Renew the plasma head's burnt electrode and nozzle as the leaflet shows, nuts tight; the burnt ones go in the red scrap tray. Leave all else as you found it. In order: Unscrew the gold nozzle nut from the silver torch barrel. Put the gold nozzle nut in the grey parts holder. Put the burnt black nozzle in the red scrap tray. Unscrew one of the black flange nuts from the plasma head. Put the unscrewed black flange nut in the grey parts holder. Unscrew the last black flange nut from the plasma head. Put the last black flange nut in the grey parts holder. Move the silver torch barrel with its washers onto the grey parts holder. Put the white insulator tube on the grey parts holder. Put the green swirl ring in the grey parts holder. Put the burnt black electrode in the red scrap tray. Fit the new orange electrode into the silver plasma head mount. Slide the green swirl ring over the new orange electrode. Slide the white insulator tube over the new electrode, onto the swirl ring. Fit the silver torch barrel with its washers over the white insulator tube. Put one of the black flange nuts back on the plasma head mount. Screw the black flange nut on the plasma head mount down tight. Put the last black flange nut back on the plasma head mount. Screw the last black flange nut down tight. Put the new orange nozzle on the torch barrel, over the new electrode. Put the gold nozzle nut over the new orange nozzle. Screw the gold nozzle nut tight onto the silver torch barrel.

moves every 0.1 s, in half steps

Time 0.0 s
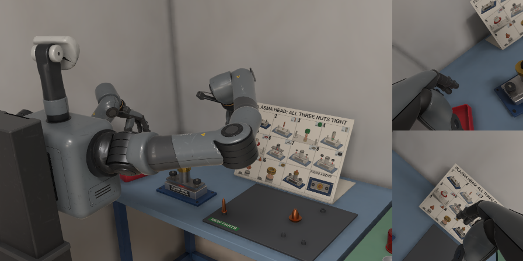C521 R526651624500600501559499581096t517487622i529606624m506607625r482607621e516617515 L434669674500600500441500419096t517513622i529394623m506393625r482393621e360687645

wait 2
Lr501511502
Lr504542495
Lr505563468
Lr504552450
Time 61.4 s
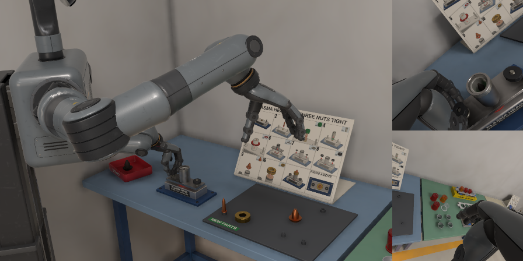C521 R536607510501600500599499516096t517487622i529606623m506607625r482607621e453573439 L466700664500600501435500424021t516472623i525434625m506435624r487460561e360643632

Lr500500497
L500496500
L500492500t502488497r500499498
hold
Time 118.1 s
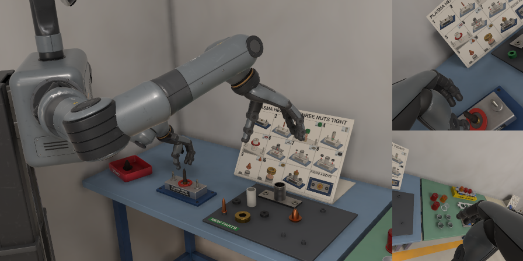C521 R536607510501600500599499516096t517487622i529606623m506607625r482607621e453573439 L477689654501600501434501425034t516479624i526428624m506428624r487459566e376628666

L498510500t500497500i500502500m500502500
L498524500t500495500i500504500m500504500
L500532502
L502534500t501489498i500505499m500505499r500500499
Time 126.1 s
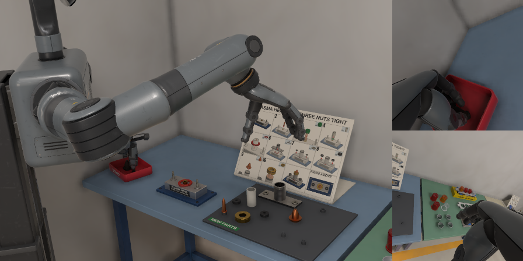C521 R536607510501600500599499516096t517487622i529606623m506607625r482607621e453573439 L424707700500600500508500400013t517469624i525438626m506440624r487458557e348634632

Lt500506500i501493499r500501505
Lt500503500r500501506
Lr500501505
Lr500501504
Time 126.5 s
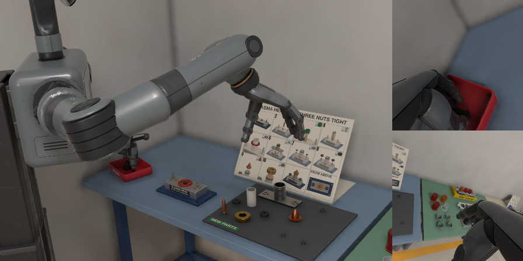C521 R536607510501600500599499516096t517487622i529606623m506607625r482607621e453573439 L424707700500600500508500400024t517473624i525433625m506433624r487460565e348634632

Li500501500
L500498500r500500501
L500486500r500500501
L498472500
L498458500
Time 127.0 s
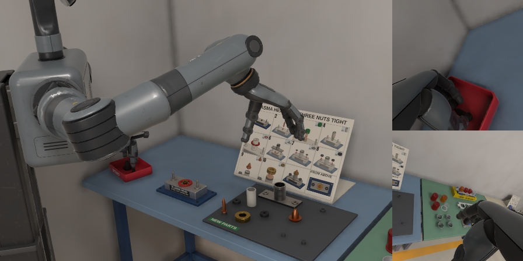C521 R536607510501600500599499516096t517487622i529606623m506607625r482607621e453573439 L424704700501600500508500400023t517473624i525434625m506433624r487460566e348633632

L502446496e487484506
L519446480500504500500e493488509
L539456459500508500500e501500506
L556468440500510500500e514512504
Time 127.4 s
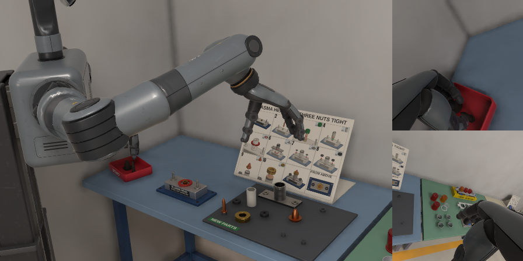C521 R536607510501600500599499516096t517487622i529606623m506607625r482607621e453573439 L428693695501600501505501400023t517473624i525434625m506433624r487460567e346631633

L569476428500512500500e526520505
L574482425498514500500e533526508
L574486423498514500500e539532509
L572492424500512502500e545534508
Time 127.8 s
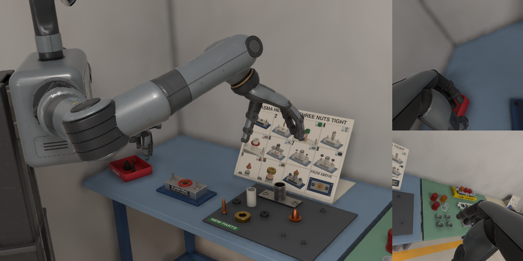C521 R536607509501600500599499516096t517487622i529606623m506607625r482607621e453573439 L443689679501600500495500400023t517473624i525434625m506433624r487460567e353637635

L572494422500512500500e552534506
L572494422498512500500e556536505
L572496422498512500500e560538502
L574498423498512500500e567536498
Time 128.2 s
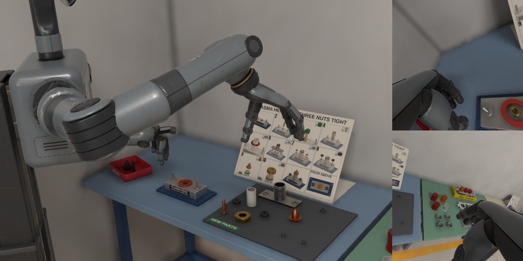C521 R536607510501600500599499516096t517487622i529606623m506607625r482607621e453573439 L460688662500600500486501401023t517473624i525434625m506433624r487460567e365645636

L574498423500512500500e569532495
L574498423500514500500e572530491
L572502422498514500500e574528487
L572504422498512500500e574526485
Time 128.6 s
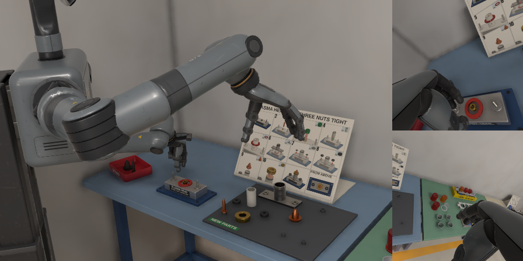C521 R536607510501600500599499516096t517487622i529606623m506607625r482607621e453573439 L476688644500600500476501403023t517473624i525434625m506433624r487460567e381652634

L572504422500512500500
L572504424500512500500
L572506424498512500500
L572510422498514500500
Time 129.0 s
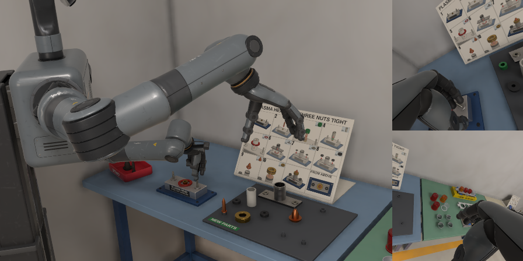C521 R536607509501600500599499516096t517487622i529606623m506607625r482607621e453573439 L492689627500600501468500405023t517473624i525434625m506433624r487460567e398656628

L572514422498514498500
L570518426498512498500e568498474
L563524433500510500500
L542528455500508500500
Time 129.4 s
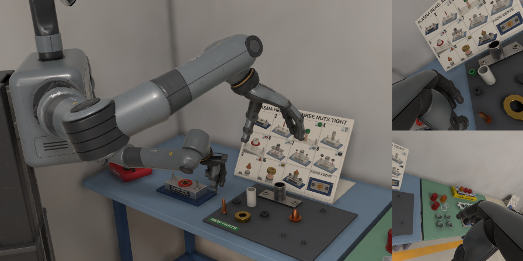C521 R536607509501600500599499516096t517487622i529606623m506607625r482607621e453573439 L508693611500600501459500409023t517473624i525434625m506433624r487460567e414656622

L521528476498506498500e520496502
L507516493e506496513
hold
hold
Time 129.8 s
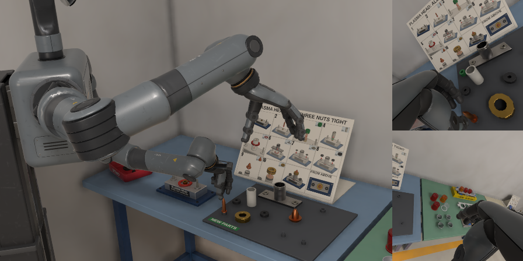C521 R536607510501600500599499516096t517487622i529606623m506607625r482607621e453573439 L511697608501600500457500410023t517473624i525434625m506433624r487460567e417655622

hold
L500512502502500502500
L498524502502502502500e506498515
L498532502e507496523
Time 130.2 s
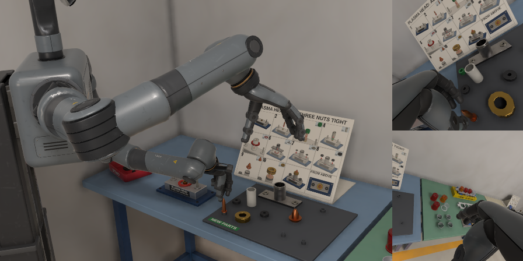C521 R536607509501600500599499516096t517487622i529606623m506607625r482607621e453573439 L510699608500600501456501410023t517473624i525434625m506433624r487460567e417655623

L500536502e504496513
L500530502e502498502
L500524500
hold
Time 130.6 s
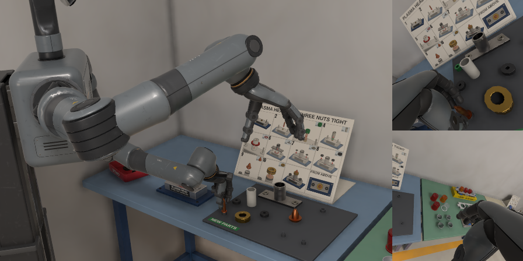C521 R536607510501600500599499516096t517487622i529606623m506607625r482607621e453573439 L510706609500600501456501410023t517473624i525434625m506433624r487460567e418654625

L498504498
hold
hold
Lt500496500i500503500m500502500
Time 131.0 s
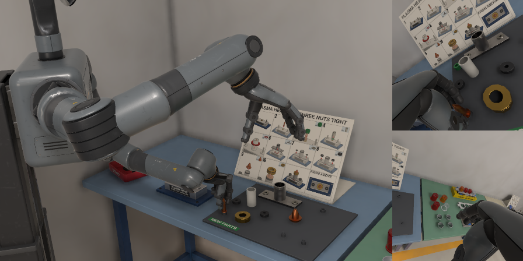C521 R536607510501600500599499516096t517487622i529606623m506607625r482607621e453573439 L510707608500600501456500410023t517473624i525434625m506433624r487460567e418654625

Lt500494500i500505500m500504500
Li500505500m500504500
Lt500495500i499505500m500504500
Lt500495500i499505500m500504500
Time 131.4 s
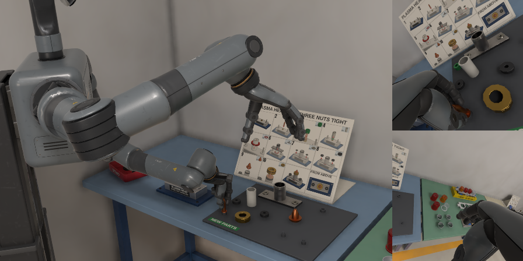C521 R536607509501600500599499516096t517487622i529606623m506607625r482607621e453573439 L510707608500600501456500410013t517467624i525439625m506437624r487460567e418654625

Lt500495500i499506500m500504500
Lt500495500i499506500m500504501
Lt500500499i500501499m500505500
Lm500505500
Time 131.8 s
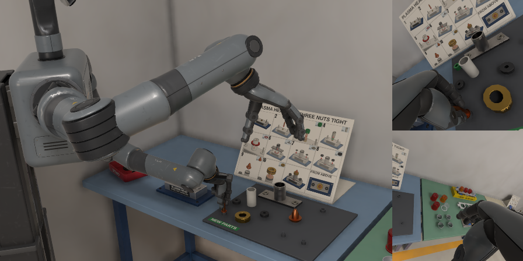C521 R536607509501600500599499516096t517487622i529606623m506607625r482607621e453573439 L510707608500600501456500410006t516465624i524442626m506442625r487460567e418654625

Lm500506500
Lt501495499i500503499m500501499
Lt501489498i499506499m500502498r500500498
Lt501486496i499507498m500502497r500500497
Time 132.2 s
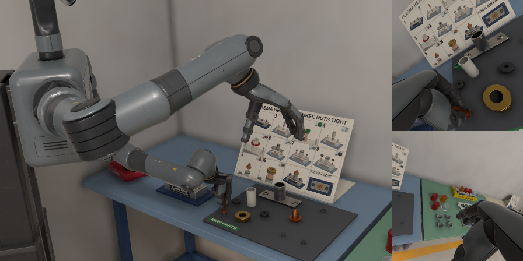C521 R536607510501600500599499516096t517487622i529606623m506607625r482607621e453573439 L510707608500600501456500410004t517464624i524442625m506445624r487460566e418654625

Lt501488497m500503498
Li499508497m500504498r500500497
Lr500500497
hold
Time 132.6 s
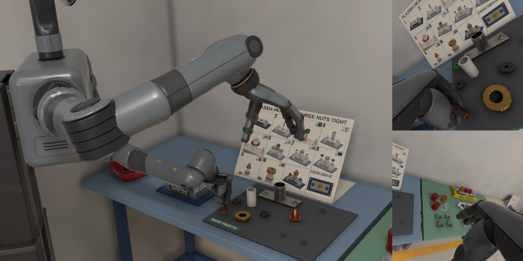C521 R536607509501600500599499516096t517487622i529606623m506607625r482607621e453573439 L510707608500600501456500410002t516463624i524442625m506446624r487460562e418654625

L500496500r500500497
L500484500
L500470500
L500458502m500503499r500499498
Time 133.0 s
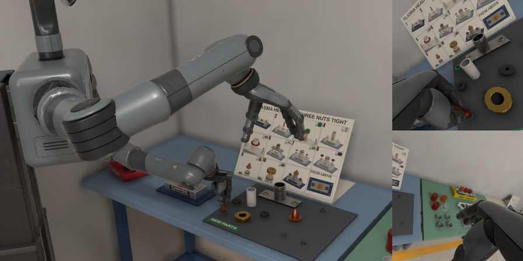C521 R536607510501600500599499516096t517487622i529606623m506607625r482607621e453573439 L510703608500600501456500410002t516463624i524442625m506446624r487460559e417654625

L498450504
L486448518500504500500
L471452539500508500500r500499499
L456462561500510500500e451496556
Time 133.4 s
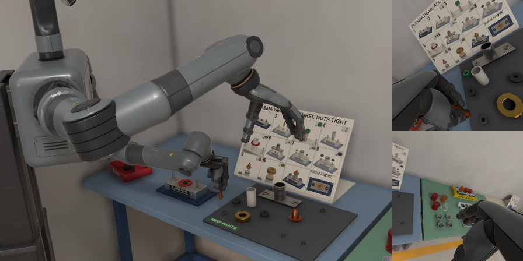C521 R536607509501600501599499516096t517487622i529606623m506607625r482607621e453573439 L507692613500600501454500411002t516463624i524442625m506446624r487459558e414654629

L446474574500512502500t502488496i499509497m500504498r500499499
L441480581500512502500t502487495i499510497m500505498r500499499
L441486581500512500500t502485494i499511496m500505497
L441490581502512500500
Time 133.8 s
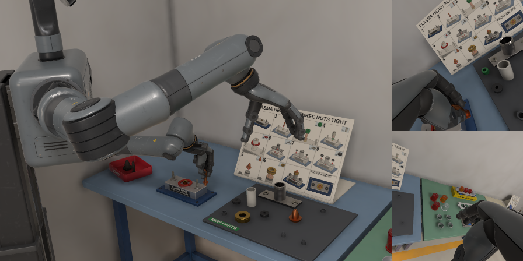C521 R536607510501600500599499516096t517487622i529606623m506607625r482607621e453573439 L495688630500600500446500416002t516462623i524443625m506446624r486457557e397651642

L442494579502512500500e416460556
L441500581500512500500
L444506578500512500500
L451514566500510500500
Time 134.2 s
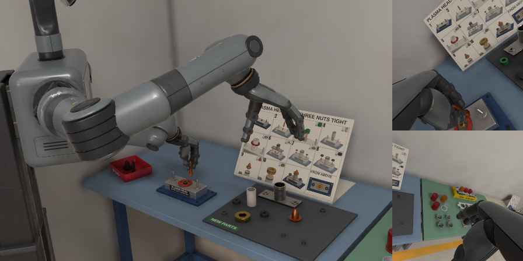C521 R536607510501600501599499516096t517487622i529606623m506607625r482607621e453573439 L482688648500600501438500422001t516462623i524443625m506446623r486457556e379642653

L464520548500508500500
L481526526502504500500
L493528509
L500518500t502488496i499509497m500503499
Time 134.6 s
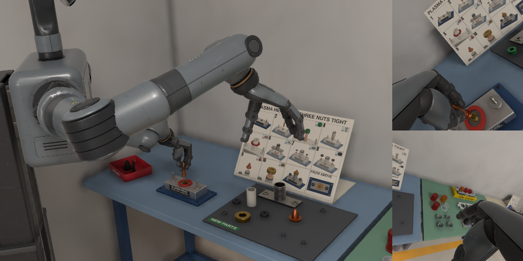C521 R536607510501600500599499516096t517487622i529606623m506607625r482607621e453573439 L477693654500600501435501424001t516462623i524443625m506446623r486457556e372638654

L500506498500500500500t502490497i499508497m500502499
hold
L500498500
hold
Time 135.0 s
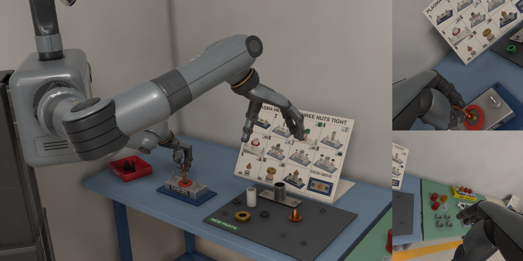C521 R536607510501600500599499516096t517487622i529606623m506607625r482607621e453573439 L477694654500600501435501424002t516463623i524443625m506446624r486457556e372638654

hold
hold
hold
hold
L500500500500502496500e495494505
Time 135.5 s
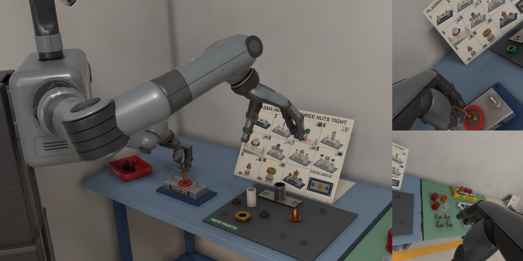C521 R536607510501600500599499516096t517487622i529606623m506607625r482607621e453573439 L477694654500600501435501424002t516463623i524443625m506446624r486457556e372638654

L500504498501504492500
L498508498
L498510500500500498500
hold
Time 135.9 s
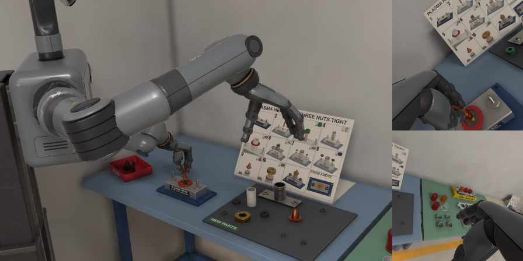C521 R536607510501600500599499516096t517487622i529606623m506607625r482607621e453573439 L477695654503600502434504425002t516463623i524443625m506446624r486457556e371637654

hold
hold
L500504500
L500506500
L500508500
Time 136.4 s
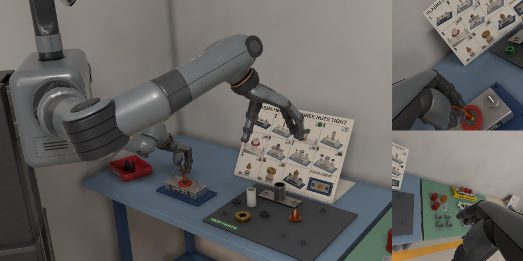C521 R536607510501600500599499516096t517487622i529606623m506607625r482607621e453573439 L477696654503600502434504425002t516463623i524443625m506446624r486457556e371637654

L500508500
hold
hold
hold
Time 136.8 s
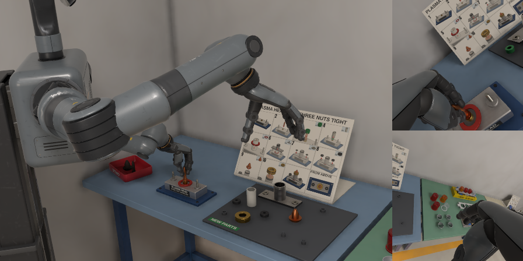C521 R536607510501600500599499516096t517487622i529606623m506607625r482607621e453573439 L477697654503600502434504425002t516463623i524443625m506446624r486457556e371638654

L500506500
L500512500t503490497i499509497m500502500
hold
hold
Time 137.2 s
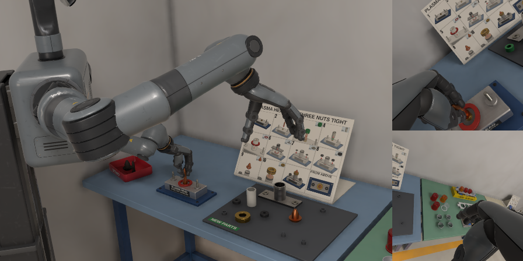C521 R536607510501600500599499516096t517487622i529606623m506607625r482607621e453573439 L477699654503600502434504425002t517463623i524443625m506446624r486457556e371638653

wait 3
L500502500
Lt502489496
L498502500
Lt502487496i499510496m500502499
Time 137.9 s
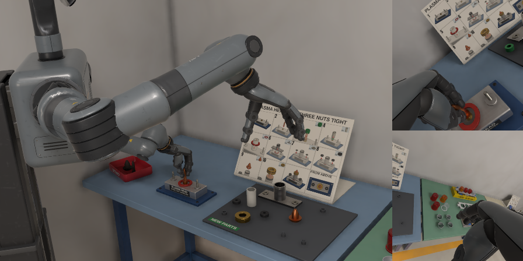C521 R536607509501600500599499516096t517487622i529606623m506607625r482607621e453573439 L477699654504600502434504425002t517463623i524443625m506446624r486457556e371638653

Lt502486496i499511496m500503499
Lt502485495m500503498
Lt501492497i500506498m500502499
Lt500501500i500500501m500500501
Li500499500m500499500
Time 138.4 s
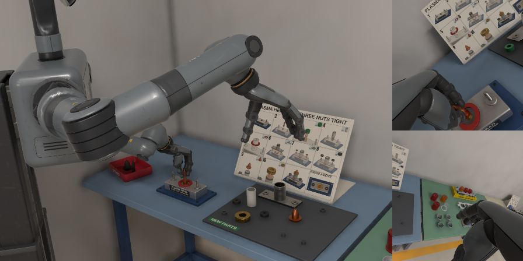C521 R536607509501600500599499516096t517487622i529606623m506607625r482607621e453573439 L477699654504600502434504425004t516464623i524442626m506446625r486457556e371638653

Lt500502500i500499500m500498500
Lt500502500i500498499m500497500
L500500500t500503499i500497499m500496500
Lt501508500i501491499m500489500r500501504
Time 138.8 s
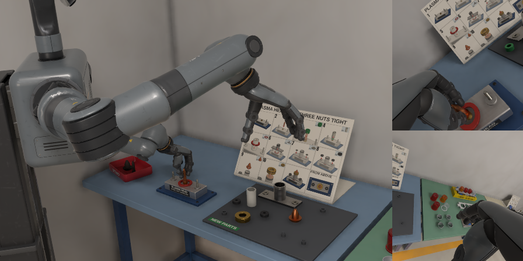C521 R536607510501600500599499516096t517487622i529606623m506607625r482607621e453573439 L477699654503600502434504425009t516466623i525439625m506442624r486457557e371638653

Li501493500r500501505
Lr500501505
Lr500501505
Lr500501505
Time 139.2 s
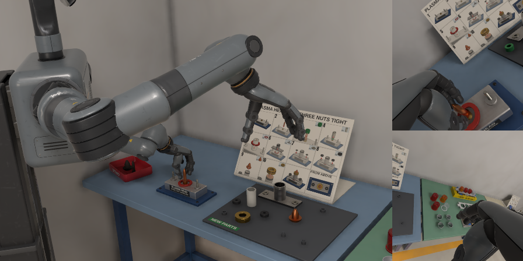C521 R536607510501600500599499516096t517487622i529606623m506607625r482607621e453573439 L477699654503600502434504425023t517473623i525433625m506433624r487459563e371638653

Lr500501504
hold
L500492500t500506500i500495500m500494500
L500480500i501494500
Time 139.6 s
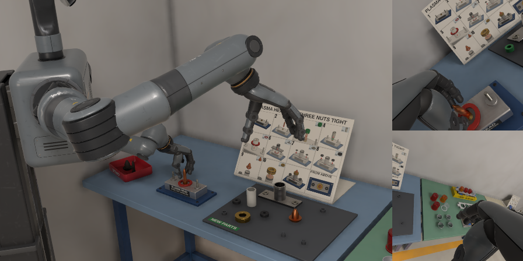C521 R536607510501600500599499516096t517487622i529606623m506607625r482607621e453573439 L477698654504600502434504425029t517476624i526431625m506430624r487460566e371638653

L500464502
L500448502e498488514
L515450496t500501500e516496514
L542462489e543514509
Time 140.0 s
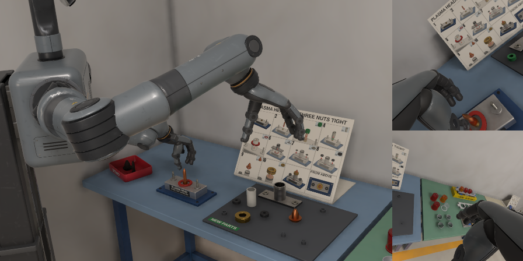C521 R536607510501600500599499516096t517487622i529606623m506607625r482607621e453573439 L479688654504600502434504425035t517479623i526427625m506427624r487460566e371636655

L568480484500500502500e572528503
L589496481e593534496
L599506478e602534489
L599510478e603526483
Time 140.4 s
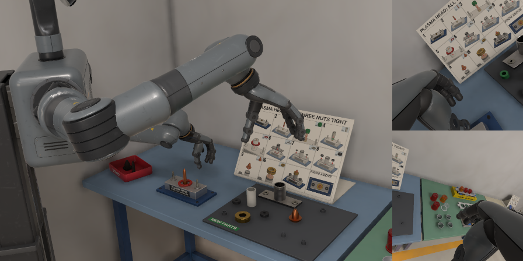C521 R536607510501600500599499516096t517487622i529606623m506607625r482607621e453573439 L499687649502600502434503425036t517479623i526427625m506427624r487460566e391643655

L598514478500500500500e599518480
L596518478498500500500
L596526478498500500500
L596532478500500500500
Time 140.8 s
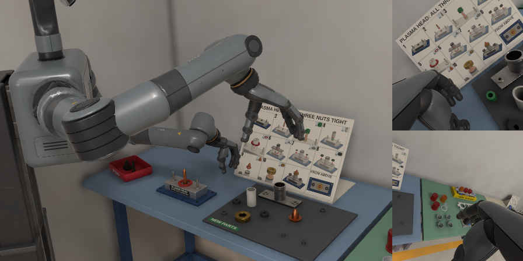C521 R536607510501600500599499516096t517487622i529606623m506607625r482607621e453573439 L521692644501600501434501425036t517479623i526427625m506427624r487460566e412646649

L587542481500500500500
L579554484
L556556487
L525546493500500500500
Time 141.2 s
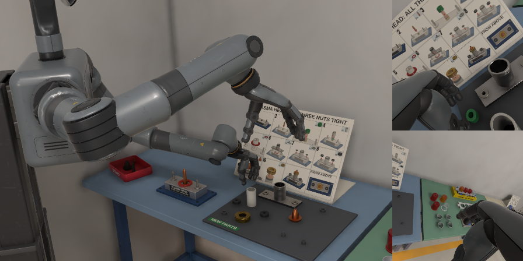C521 R536607509501600500599499516096t517487622i529606623m506607625r482607621e453573439 L535703641500600501434501425036t517479623i526427625m506427624r487460566e429646641

L506530499
L500512502
L498504502
hold
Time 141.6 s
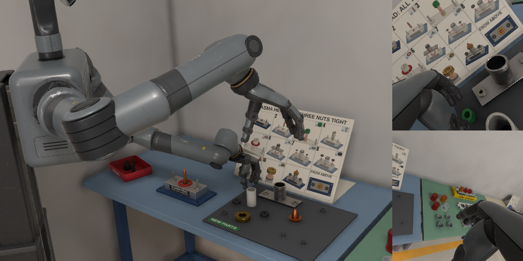C521 R536607510501600500599499516096t517487622i529606623m506607625r482607621e453573439 L536706641500600501434501425036t517479623i526427625m506427624r487460566e430646639

hold
L500510500498498500500
L500520500498496500500e504498499
L500524500
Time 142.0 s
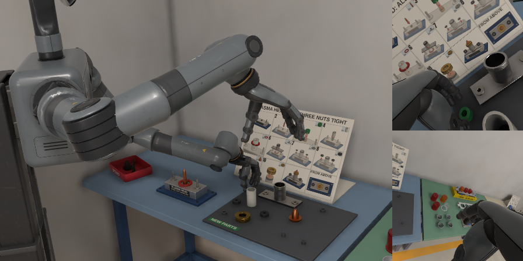C521 R536607509501600500599499516096t517487622i529606623m506607625r482607621e453573439 L536709641500600500435500424036t517479623i526427625m506427624r487460566e431645639

L500526502
L500524500
L500520500
L500512498
